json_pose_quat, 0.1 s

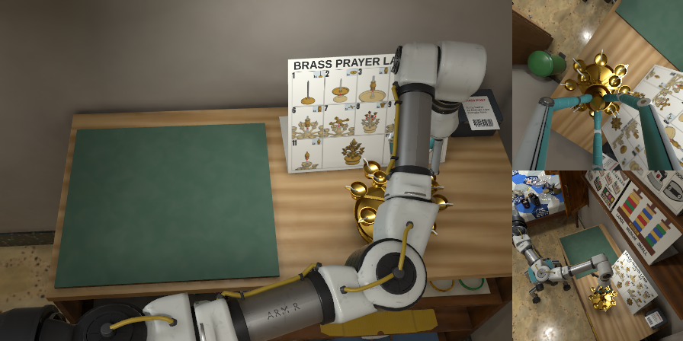R 434 -752 256, -1 0 -100, 99 13 -1, 24, tips 0 -19 199, 16 9 199, -16 9 199. Base. Camera -172 -360 1183, 55 -6 -83, -7 -100 3
{"arm": {"position": [0.434, -0.752, 0.256], "rotation": [0.001, -0.659, -0.752, 0.003], "gripper": 0.024, "thumb": [0.000, -0.019, 0.199], "index": [0.016, 0.009, 0.199], "middle": [-0.016, 0.009, 0.199]}, "base": [0.000, 0.000, 0.000]}

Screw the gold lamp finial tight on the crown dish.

{"arm": {"position": [0.435, -0.752, 0.255], "rotation": [0.002, -0.861, -0.508, 0.003], "gripper": 0.010, "thumb": [0.000, -0.008, 0.196], "index": [0.001, 0.000, 0.194], "middle": [-0.003, 0.001, 0.194]}}
